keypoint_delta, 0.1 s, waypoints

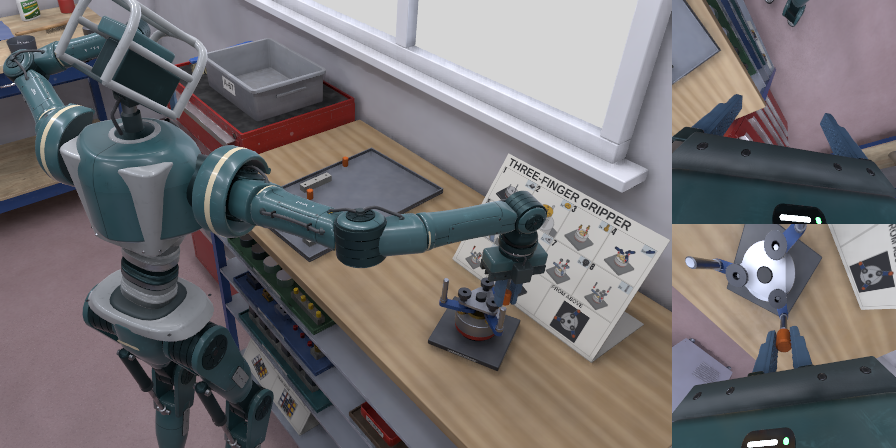R 328 845 883, 0 100 0, 98 0 22, 18. L -494 726 1478, 0 100 0, -100 0 3, 110. Base. Camera 1023, -1 60 80, 100 1 0

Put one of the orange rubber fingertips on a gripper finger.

R500504501504500500496500499 L500499500 B500500500
